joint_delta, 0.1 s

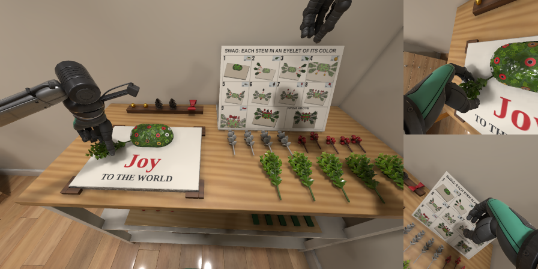R joints 108 45 -44 90 68 -101 24, 600 -240 1122, 9 2 -100, 98 16 9, 22, tips 15 29 125, 21 65 125, 4 66 125, -12 66 122, -28 68 109. L joints 93 66 -70 117 66 -110 86, 480 302 849, -31 -4 -95, -66 -71 25, 44, tips 14 -18 124, 24 -76 125, 6 -79 126, -10 -43 56, -22 -41 51. Torso joints 132. Base. Head 2 28. Camera 213 3 1169, 72 3 -69, 3 -100 -1

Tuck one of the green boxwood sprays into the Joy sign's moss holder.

R500501500500500500500500t500500500i500500501m500500500r500500500l500500500 L500501501502501500501485t502487498i499506499m500507499r500500500l500500500 B500500500
